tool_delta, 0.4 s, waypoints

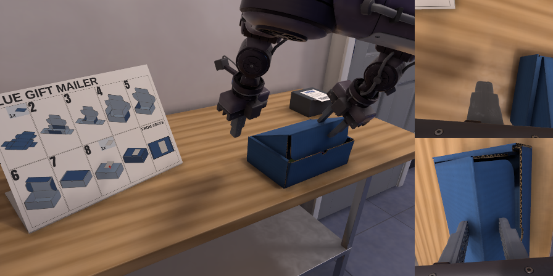R 323 361 772, -28 84 47, 42 54 -73, 38. L 72 345 705, -11 95 30, 82 -8 57, 0. Base. Camera 498, 0 46 89, 100 -1 0

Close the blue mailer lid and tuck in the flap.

R500529510489500500526 L501499501500500500500 B500500500
